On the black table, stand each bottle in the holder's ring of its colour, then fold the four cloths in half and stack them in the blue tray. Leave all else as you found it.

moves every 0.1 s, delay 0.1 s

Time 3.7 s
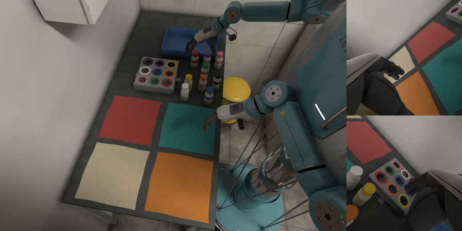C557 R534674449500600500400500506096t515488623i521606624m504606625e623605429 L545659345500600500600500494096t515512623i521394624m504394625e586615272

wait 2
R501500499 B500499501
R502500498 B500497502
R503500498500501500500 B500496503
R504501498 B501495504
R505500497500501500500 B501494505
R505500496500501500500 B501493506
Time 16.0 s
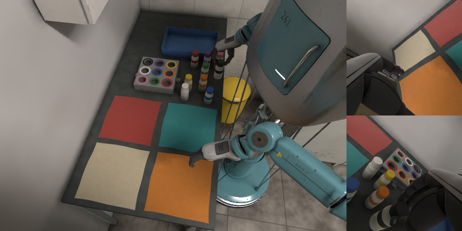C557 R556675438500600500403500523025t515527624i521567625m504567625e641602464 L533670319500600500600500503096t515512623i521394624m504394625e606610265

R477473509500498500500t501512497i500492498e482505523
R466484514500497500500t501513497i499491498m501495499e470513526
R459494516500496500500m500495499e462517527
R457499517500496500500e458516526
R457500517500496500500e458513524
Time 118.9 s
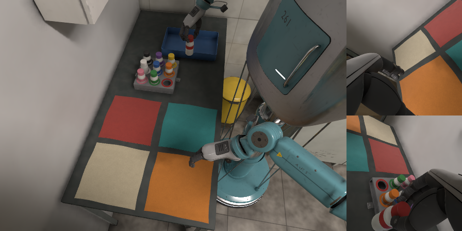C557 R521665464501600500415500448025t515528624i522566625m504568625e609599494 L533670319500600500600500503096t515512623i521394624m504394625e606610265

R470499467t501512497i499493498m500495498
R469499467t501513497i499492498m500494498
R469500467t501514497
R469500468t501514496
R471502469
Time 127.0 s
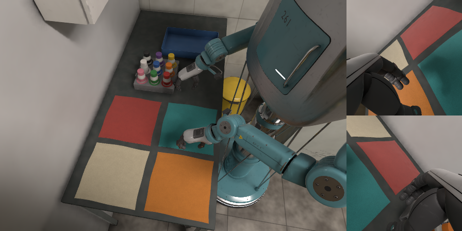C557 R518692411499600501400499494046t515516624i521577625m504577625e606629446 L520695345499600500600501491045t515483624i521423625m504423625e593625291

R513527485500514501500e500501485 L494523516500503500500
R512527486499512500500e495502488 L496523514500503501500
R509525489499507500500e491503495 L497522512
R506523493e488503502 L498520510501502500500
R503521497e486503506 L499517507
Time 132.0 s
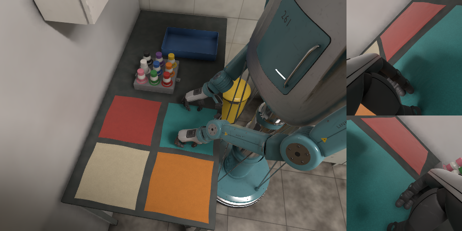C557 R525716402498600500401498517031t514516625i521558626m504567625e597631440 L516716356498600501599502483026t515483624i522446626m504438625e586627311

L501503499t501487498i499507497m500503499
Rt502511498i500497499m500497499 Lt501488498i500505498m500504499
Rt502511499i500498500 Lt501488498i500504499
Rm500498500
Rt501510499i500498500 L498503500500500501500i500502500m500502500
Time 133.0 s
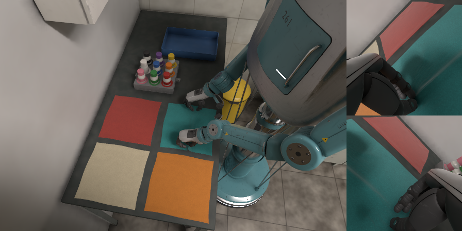C557 R526717402499600500401499517007t515529623i521546623m505558624e597631440 L517717356499600500599501483002t515469623i521458622m504446623e586627311

Ri498486493m500492497 L499501499t504474489
R499502501t505523490i498483492m500494499 Lt505475489i497516490m501507497
Rt506523489i497481490m500495499 L500502499t506474488m501508497
R500503501t506524489m500495499 Lt506473488m501509497
Rt507525488m500494498
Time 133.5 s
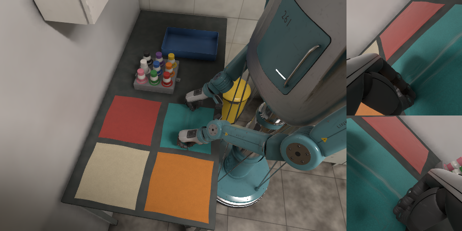C557 R525717402498600500401498517000t512540621i521543623m504548621e597631440 L517717356498600501599502483000t513463622i521458622m504451623e586627311

Rt507524489 L500503499
R501503500t508524489m501493497
R501504501 Lt506472487
Rm501492497 L501502499
Rt507523489m501492497
Lm503508496
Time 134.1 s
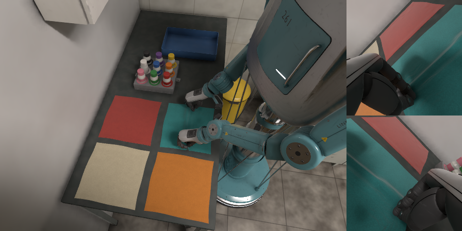C557 R524717402498600500401498517000t511543621i520541622m503548622e597631440 L517717356498600501599502483000t512463622i521459622m502452623e586627311

Li497516491
Lm502509496
hold
hold
hold
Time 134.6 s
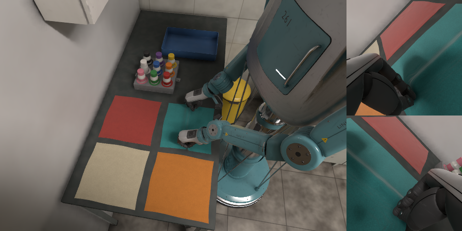C557 R525717402498600501401498517000t512544621i520541622m504548623e597631440 L517717355498600500599502483000t512463622i520460622m508452624e586627311

hold
R502500501 L500498501
R502497501t506512495i499497498m501502500e499500507 L500495501t505483493i500501499m497501498
R500497501t504486503i502522505m500522503e496500510 L500495501t504509502i502476506m498482503
R499497500500499500500t502465504i503543504m500535502e494500509 Lt503531503i502455504m499463502
R499498500500499499500t503463504i502540503m500529501e494500507 L500499501500500499500t502536503i500459502m499464502
R498498500499499499500t502472501i499524500m500517500e493500507 L499499501500499499500i498474498m498478499
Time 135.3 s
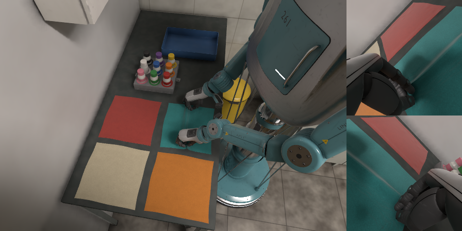C557 R525716403498600501401498516017t513532623i522560626m504568626e595632443 L517715356498600500599502483019t515470624i523438627m506435626e586627310

R497498500499499499500i499513498m500510499e492500508 L499498502500499499500i498488497m498490498
R497498501500499499500i499507499e492500508 L499499501500499499500i499496499
R498499501500499499500e493500507 L499499501m500498500
Re494499506 L499499500500500499500
R499500500500500499500
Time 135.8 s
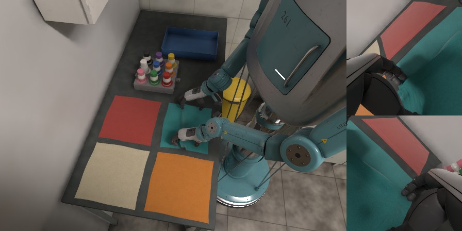C557 R524715403500600500401500515070t515504624i521589626m504589625e592631447 L516715356500600500599500485071t514496624i521410625m504411625e586627310

R500500500 L500500500
hold
hold
hold
hold
R500500500500500502500 L500501500500499502500
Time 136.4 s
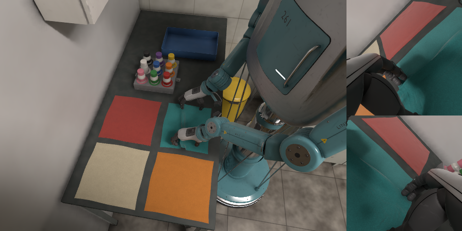C557 R524715403501600500401501515070t515504624i521589626m504589625e591631447 L516715356501600500599499484071t514496624i521410625m504411625e585627310

R501500500500500504500 L501501500500499504500
R501499500501500505500 L502501500501500505500
R501499499501500506500e501500502 L501500500501500506500
R501499499501500506500 L501500500501499506500
R500500500500499505500e498499504 L501500500500500504500
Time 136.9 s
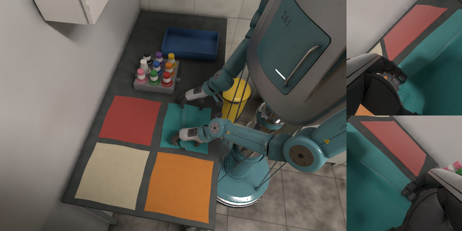C557 R524715403494600501401494515070t515504624i521589626m504589625e592631447 L516715356494600501599506485071t515496624i521410625m504411625e588628311

R501500500 L501500500500500502500
R500500500500500501500 L500501500500500501500
hold
hold
hold
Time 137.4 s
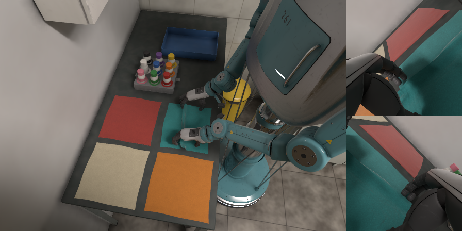C557 R524715403490599501402490514070t515504624i521589626m504589625e592631448 L517715356490599502598510486071t515496624i521410625m504411625e590629311

hold
R500501500
R500502500 L500501500
R500503500
R500503500 L500501500
R501503500 L501501499
R503503500 L503501499
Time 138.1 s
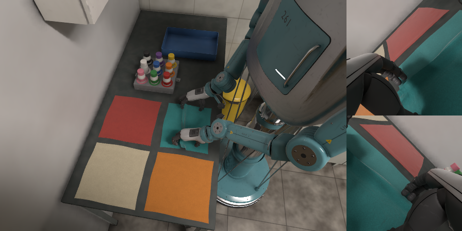C557 R524715403490599501402490514071t515504624i521589626m504589625e592631448 L517715356490599501598510486071t515496624i521410625m504411625e590629312

R505503500 L505501499
R507502500t501500500 L507501499
R509502499 L508502499t501500500
R510503499t501496500 L509502499
R511503499 L509502499
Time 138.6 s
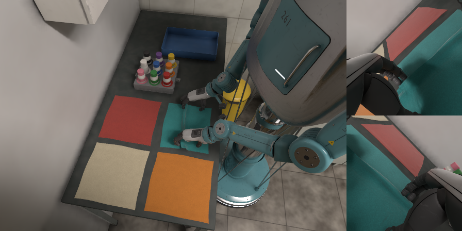C557 R526715402490599501402490514066t515508624i521589626m504590625e593631448 L519715356490599502598510486068t515494624i521410625m504411625e592629310

R511503499t501493500 L510502498t501504500
R511503499 L510502498t501505500
R511504499t500490500 L510502498t501506500
R511504499 L509503499t501507500
R510504499t500488500 L508503499t501508500
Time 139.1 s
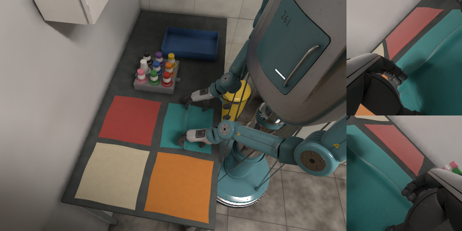C557 R529715402489599501402489514064t516510625i521590626m504590625e595631448 L523715355490599502598510485066t515492624i521410625m504411625e596630309

R509504499t500486499 L507502499t501509500
Rt500484499 Lt501510500
R506504500t500483498 Lt501509499
Rt500483498
Rt500484498
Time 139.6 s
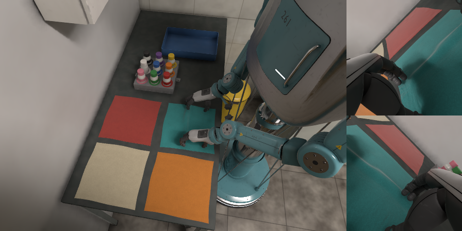C557 R531715402490599501402490515067t515508625i521590626m504590625e596631448 L525715355490599502598510485070t515495625i521410625m504411625e597630308

Rt500486498
Rt500487498
hold
hold
R505500500 L503499499t500504500
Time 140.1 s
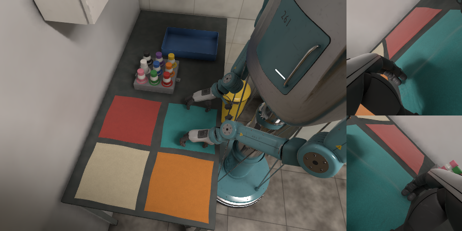C557 R531715402490599501402490515073t516502624i521590626m504590625e596631448 L525715355490599502598510486072t515497624i521410625m504411625e597630308

R505497500t499491498 L503496499
Rt499496499 Lt500501500
R500498500t500507501 L500498501t500496500
Rt500510502
Rt500509501 Lt500496500
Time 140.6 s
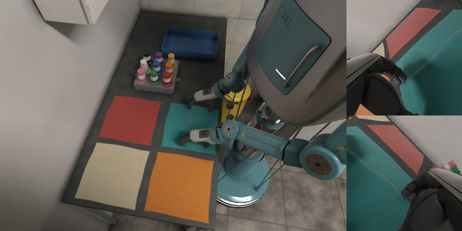C557 R532715402490599501402490514080t515495623i521590626m504590625e598630448 L526714355490599501598510486074t516500624i521410625m504411625e598630307

hold
R499500500t500505500i500496500m500495500 L498500500t499494500i500504500m500505500
R497500501500500499500t500506500 L496500500500500499500
R493500501500500497500t500506500i500496500m500495500 L492499500500499497500t500495500i500504500m500505500
R490500501500500496500t500505500i500496500m500496500 L490499500499499496500t500499500i501500500m500501500
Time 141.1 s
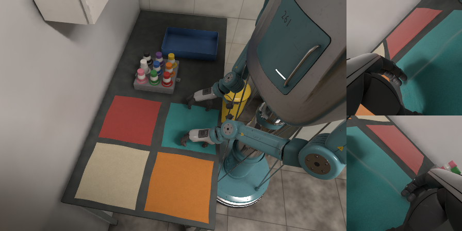C557 R532714402490600501402490514065t515506624i521587626m504586625e597630448 L525714355490600502598510486064t515493624i521413625m504414625e598630307

R488500502500499495500t500505500m500498500 L488500500499500495500t500491500i500505500m500503500
R489501502499499495500t501513499i500492499m500496499 L489502500499500495500t500498500i500502500m500502500
R491502501499500495500t500502500i500499500m500499500 L490502501499499496500t500495500i500504500m500502500
R494504501500500496500t500497500 L495503501500499497500t500502500i500501500
R498504500m500501501 L498504500500500498500
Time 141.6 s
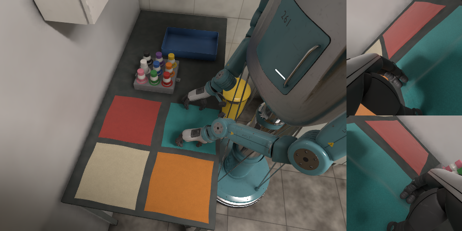C557 R527715402498600500401498514048t516517624i521580625m504581624e592631449 L520715355498600500599502487055t515487624i521417625m504418625e590628309

hold
hold
hold
R500501500 L500501500
R500503500 L500502500
R500504500 L500503500
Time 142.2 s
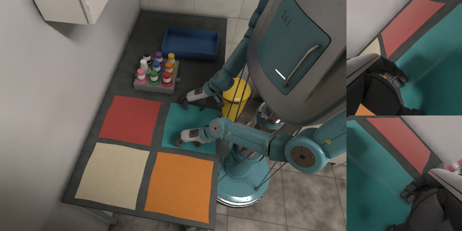C557 R526716402500600501401500513056t515511624i521582626m504582625e591631448 L519716355500600500599500487055t515488624i521418626m504418625e589628310

R500505500
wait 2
R501503500m501502501 L500502500
hold
Rt501501501i501501500 L500502499500500499500m500499500
hold
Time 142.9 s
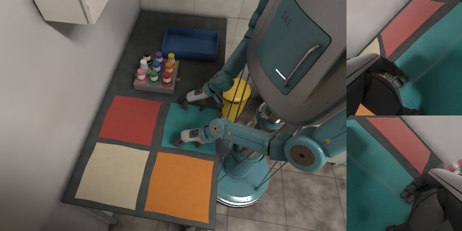C557 R526717402500600501401500514056t515511624i521582625m504581625e591631448 L519716355499600500599500487056t515489624i521418625m504418625e589628311

hold
Rm501502500
Li500499500
hold
Ri499500500
Rm500502501
Lm500499501
Rt501502500i500497500m500499501 Lt500497500i500502500m500502501
R501503501t500504500i500495500m500495500 Lt500495500i500505500m500505500
R501502501
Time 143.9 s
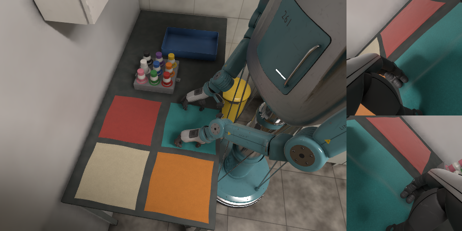C557 R526716402500600501401500514055t515511625i521582625m504582625e591631448 L519716355500600500599500487055t515488624i521418625m504418625e589628311

Ri500495500m500495500 Lt500495500i500505500m500505500
R501503500i500495500m500495500 Lt500496500i500505500m500505500
Rt500504500i500495500m500495500 Lt500496500i500505500m500505500
Ri500495500m500495500 Lt500496500i500505500m500505500
Rt501505500i500494500m500495500 Lt500496500i500506500m500505500
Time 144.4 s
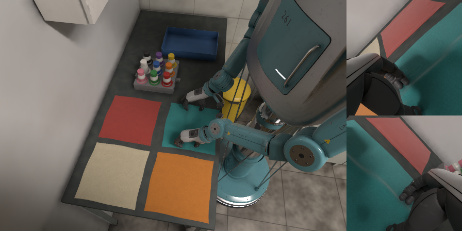C557 R526716402500600501401500513050t514512625i521575626m504578625e591631448 L519716355500600500599500487044t515483624i521425626m504422625e588628311

Ri500494500m500495500 Lt500496500i500506500m500505500
Ri500493500m500494500 Lt500496500i500506500m500501500
Rt501506500i500498500m500494500 L502503499t500495500i500506500
Rt500506499i500498499m500494499 Li500507500
Rt500506500m500494500 Lt500495500i500508500
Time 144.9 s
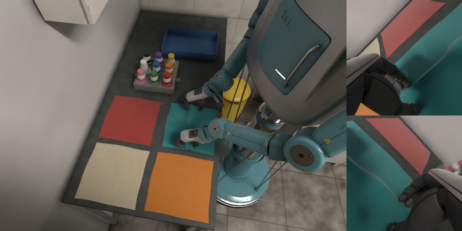C557 R525716402499600500401499514042t515515625i521573626m504571626e591631448 L519716355500600500599500487036t515478625i521431626m504423626e588628311

Rt500507500m500494500 L502503499t500495500i500503499
Ri500499500m500495500 Lt500495500
Rt501503499m500499499 Lt500495500
Rt501508499i500496500m500497499 L502502500t500495500
Rt501512498i500493499m500496499 Lt500495500
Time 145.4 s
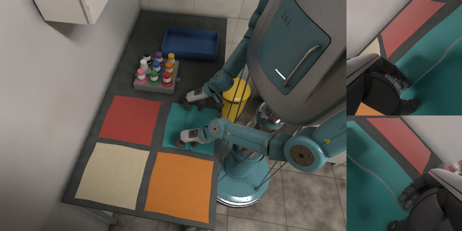C557 R526716402500600500401500513036t515518625i521572626m504566626e591631448 L519716355500600500599500487029t515471625i521432626m504423626e588628311

Rt501513498i500492498m500496499 Lt500494500
Rt501512498i500493498m500497499 Lt500494500
Ri500495499m500497499 Lt500493499
R499502502500500500500t501508498 Lt501494498i500503499m500502499
Rt501508498i500498500m500498500 Lt501491497i500506499m500504499
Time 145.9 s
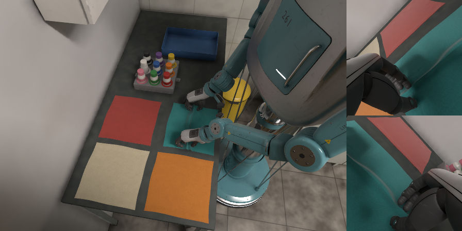C557 R527717402501600500401500513020t515527624i521564624m504561624e591631448 L519716355500600500599500487024t514468626i521434626m504423626e588628311

Ri500498500m500498500 Lt502487496i500508498m500505499
Ri500498500
Rt500503500i500498500m500498500
L501501499t500497499
Rt500502500i500498500m500498500 Lt500497499
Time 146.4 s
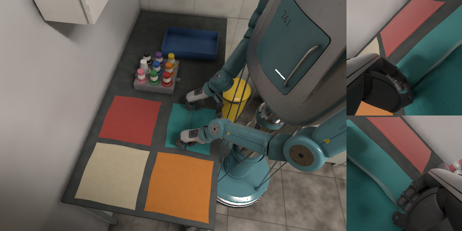C557 R526717402500600500401500513010t516535622i521561624m504558624e591631448 L519717355500600500599500487008t516457622i521440624m504428624e588628311

R500501500t500503500i500497500m500498500
Rm500498500 Li500503499
Rm500498500
Rt499503499i500497499m500497500
Ri500496499
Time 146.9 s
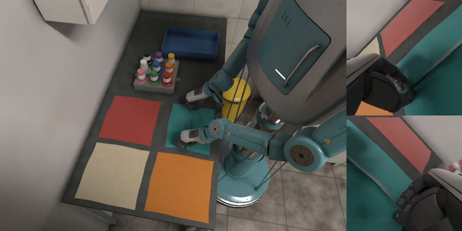C557 R526717402500600500401500513005t517537622i521559624m504555624e591631448 L519717355500600500599500487008t516457622i521440624m504428624e588628311

hold
Rt500503500m500498500
hold
Ri500499500
Rt500503499i500498500m500497499
Rt500504499i500497500m500496499 Lt500496498m500501500
Rt500510497i500493498m501494498 L500501500t501490496i499507498m500503500
R501503500t501513495i499491497m501493498 Lt501487495i499510497m500504500
Rt501514494i499491496 Lm500504499
